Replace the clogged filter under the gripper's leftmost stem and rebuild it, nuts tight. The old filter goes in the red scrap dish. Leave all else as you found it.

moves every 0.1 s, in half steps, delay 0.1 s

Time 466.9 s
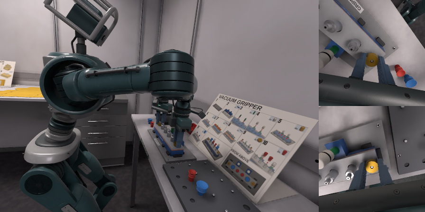C515 R528578394500600500525500403025e507505325 L510578450500600500422500563026e471518513

L500500500500558500500
L500500500500558500500
L500500500500546500500
L500500500500532500500
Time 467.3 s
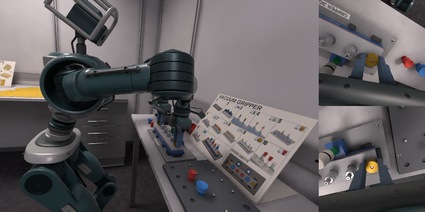C515 R528578394500600500525500403025e507505325 L510578450501600500453501588027e471518513

L500500500500524500500
L499500498500522500500
L500500500501522502500
L500500500501526502500
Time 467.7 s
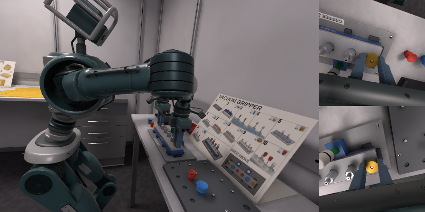C515 R528578394500600500525500403025e507505325 L510578450501600500465500594027e471518513

L500500500500538500500
L500500500500550500500
L500500500500556500500
L500500500500558500500
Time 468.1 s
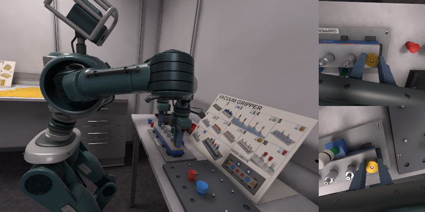C515 R528578394500600500525500403025e507505325 L510578450501600500499500600027e471519513

L500500500500558500500
L500500500501556502500
L500500500501560502500
L500500500500558500500
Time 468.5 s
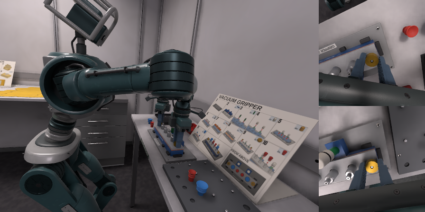C515 R528578394500600500525500403025e507505325 L510578450500600500538500592028e471519513

L502500499500546500500
L500500500500532500500
L500500500500522500500
L500500500500520500500
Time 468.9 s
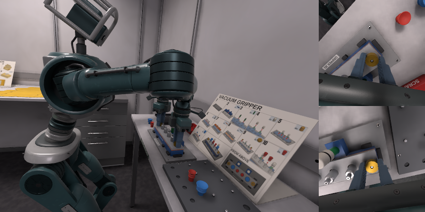C515 R528578394500600500525500403025e507505325 L510578450501600500559500581027e471519513

L500500500500520500500
L500500500500518500500
L500500500500512500500
hold
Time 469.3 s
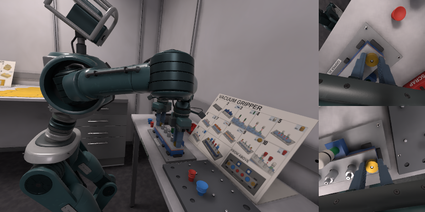C515 R528578394500600500525500403025e507505325 L510578450501600500570500572026e471519513

hold
L500500500500502500500
L500500500500502500510
L500500500500502500508
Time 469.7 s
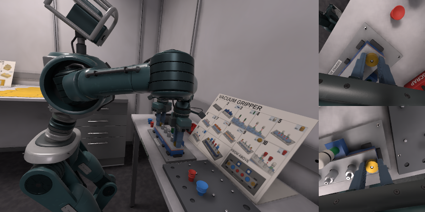C515 R528578394500600500525500403025e507505325 L510578450501600500571500571026e471519513

hold
hold
L502500499500492500500
L500500500500456500500
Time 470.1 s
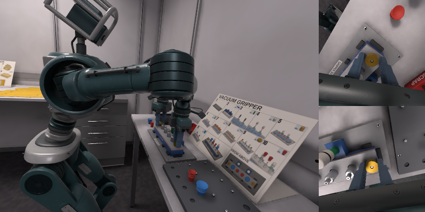C515 R528578394500600500525500403025e507505325 L510578450501600500569500572034e471519513

L500500500500414500500e500494500
L500500500500394500500
L500500500500390500500
L500502500500390500500
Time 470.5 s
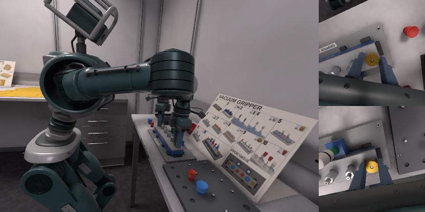C515 R528578394500600500525500403025e507504325 L510578449500600500517500599034e471519513

L500500500500390500500
L500500500502390499500e500494500
L500500500502390499500
L500500500499390498500
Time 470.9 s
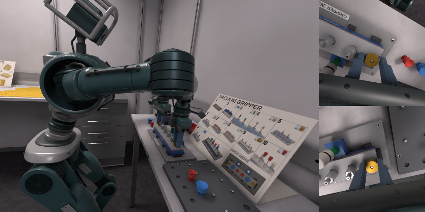C515 R528578394500600500525500403025e507504325 L510578449500600500432500574034e472518513

L500500500499390498500
L500498500500392500500
L500498500500392500500e502494496
L500500500502390499500
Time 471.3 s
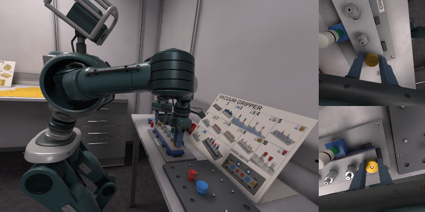C515 R528578394500600500525500403025e507504325 L510577449500600500401500513034e472518513

L500500500502390499500
L500500500500390500500
L500500500499390498500
L500500500501390497500e498490501
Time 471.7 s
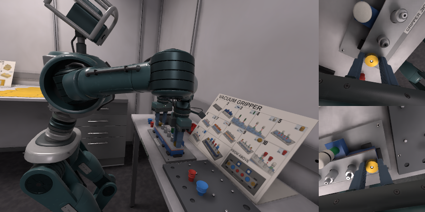C515 R528578394500600500525500403025e507504325 L510577450500600500429500429034e472518513

L500500500502398499500
L500500500500434500500
hold
L500500500
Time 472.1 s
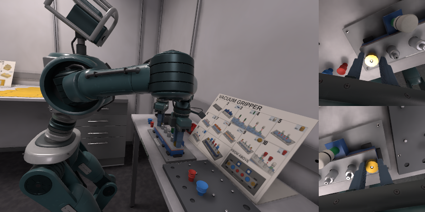C515 R528578394500600500525500403025e507505324 L510577450500600500471500404034e472516513

hold
L500500500500500500483
hold
hold
hold
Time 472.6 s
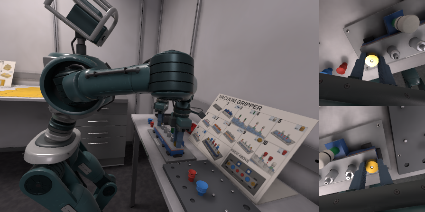C515 R528578394500600500525500403025e507505324 L510577450500600500472500404027e472516513

L500500500500504500500
L500500500500522500500
L500500500500540500500
R500500500 L500500500500494500500
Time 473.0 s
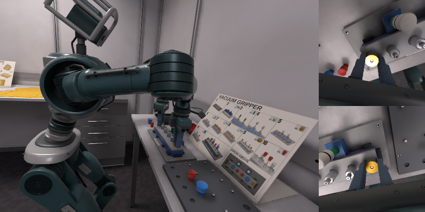C515 R528578394500600500525500403025e507505324 L510577450501600500459500409027e471517513

hold
hold
hold
hold
R500500500500500500513 L500500500500498500511
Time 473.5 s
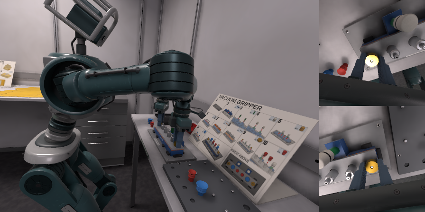C515 R528578394500600500525500403025e507505324 L510577450500600500469500405027e471517513

hold
hold
hold
R500498500500498500500 L500498500500502500500
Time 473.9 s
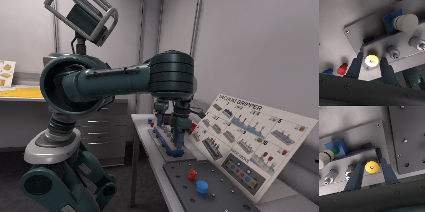C515 R528578394500600500525500403038e507505324 L510577450500600500470500405038e471517513

R500482500500484500500 L500482500500512500500
R502466496500466500500 L498466504500524500500
R504462478500448500500 L489466520500536500500
R510472454500432500500 L480474538500546500500
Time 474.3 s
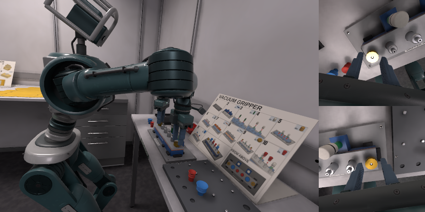C515 R529572393500600500546500411038e506504322 L509572451501600500455500411038e470514515

R516484428500420500500 L468486563500556500500
R522494409500412500500 L460498579501564502500
R521498400500406500500e448520432 L460516579499570503500
R521502400500406500500e446516440 L465532566499570503500
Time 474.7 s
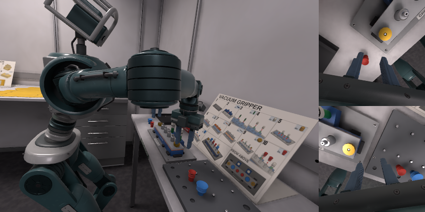C515 R533570374500600500590500456038e496508309 L501572466501600500420500440038e459515527

R522508405500404500500 L478540542501556502500
R522514412500406500500 L489540520501540502500
R516522438500422500500 L496524505500522500500
R507528468500444500500
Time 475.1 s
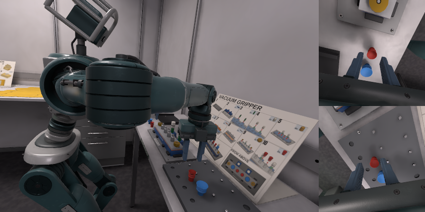C515 R537572357500600500599500513038e488512301 L498579472500600500406500467038e455519531

R502518489500470500500 L500502500
hold
R500500500 L500500500
hold
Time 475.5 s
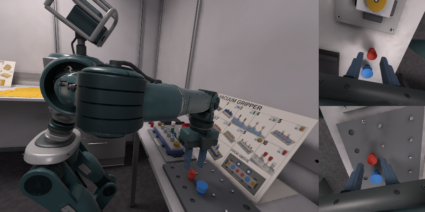C515 R537575355500600501595500532038e486514299 L498579472501600500405501468038e454520532

hold
hold
L501516502
L501534502
L498538501e502508499
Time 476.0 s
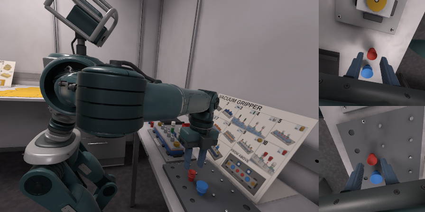C515 R537575355500600500595500531038e486514299 L498580472501600500405501468038e454520532

L500528500e500506500
L500514500
hold
L500500500
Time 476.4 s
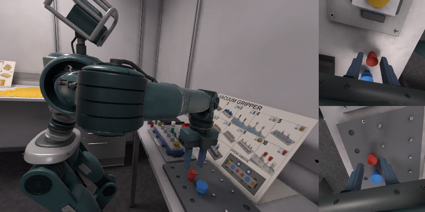C515 R537575355500600500595500531038e487513299 L498586472500600500405500468038e455522532

R500500500 L500500500500500500473
hold
hold
hold
hold
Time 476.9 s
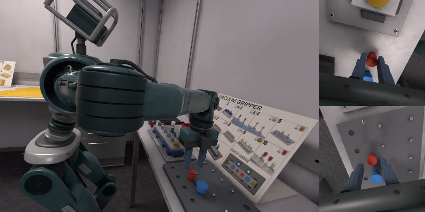C515 R537575355500600500595500531038e487513299 L498586472500600500405500468023e454522532

hold
hold
hold
L500494500
L500488500
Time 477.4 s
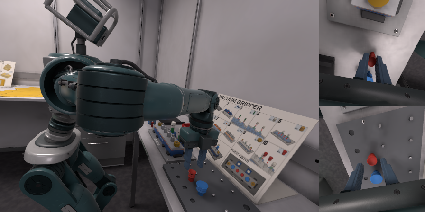C515 R537575355500600500595500531038e487513299 L498586472500600500405500468016e455522532

L500482500
L500478500
L500466500
L502450499
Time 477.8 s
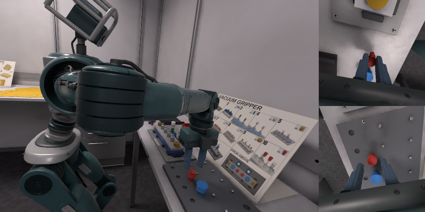C515 R537575355500600500595500531038e487513299 L498581472500600500405500468016e454520532

L504428492
L508416480
L520424455
L530442431501500502500
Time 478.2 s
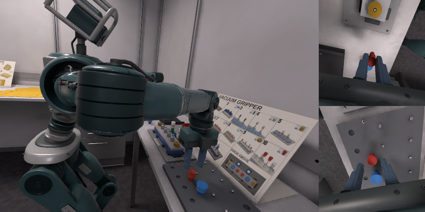C515 R537575355500600500595500531038e487513299 L499567469501600500405501468016e455514530

L537466413e565472428
L540484404
L541496401
L540500404
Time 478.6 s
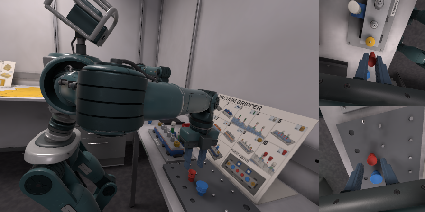C515 R537575355500600500595500531038e487513299 L508560448499600501405500468016e471508511

L540504407
L538506411
L529514433
L517520461
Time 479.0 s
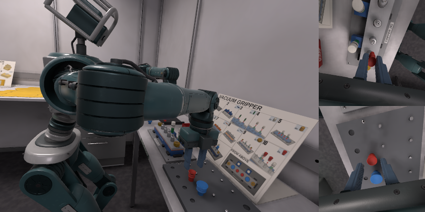C515 R537575355500600500595500531038e487513299 L516561430499600501405500468016e480509494

L507516485
L502506496
hold
hold
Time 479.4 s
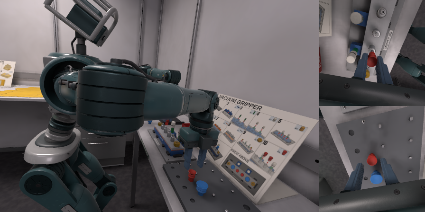C515 R537575355500600500595500531038e487513299 L517563428500600500405500468020e480510492

R500518500 L500506500
R502536499 L500512500
R502540499 L500516500
R500530500500500500472 L500518500
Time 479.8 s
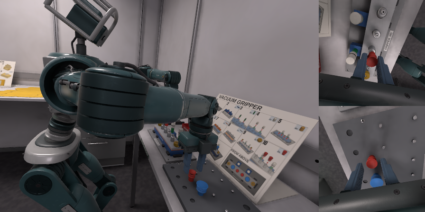C515 R537580355500600500595500531038e487514299 L517565428500600500405500468022e481511492

R500516500 L500520500
R500506500 L500522500
L500520500
L500522500
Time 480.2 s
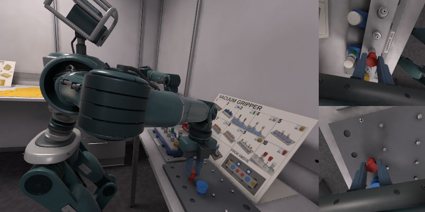C515 R537583355500600500595500531020e487515299 L517568428500600500405500468023e481513492

L500526500
L500528500
L500522500
L500516500
L500506500
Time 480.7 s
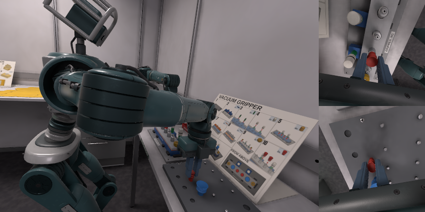C515 R537583355501600500595499531016e487515299 L517568428501600500405501468023e481513492

L500498500
L500496500
hold
hold
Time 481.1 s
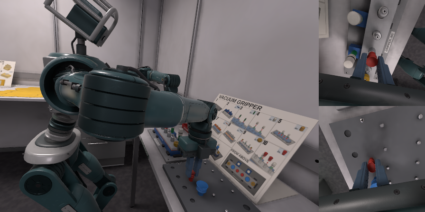C515 R537583355500600500595500531016e487515299 L517568428500600500405500468023e481513492

L500500500500500500500
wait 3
R500496500 L500500500500500500514
R500490500 L500496500
R501484502 L500480500
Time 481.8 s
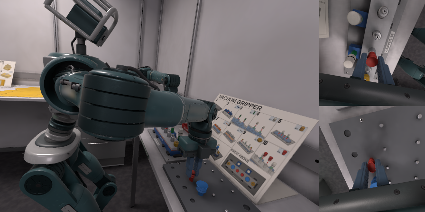C515 R537582355500600500595500531016e487515299 L517568428500600500405500468033e481512492

R500476500 L497464507
R500462500 L487464531
R499450503 L477474558498500501509
R496434512 L468486583
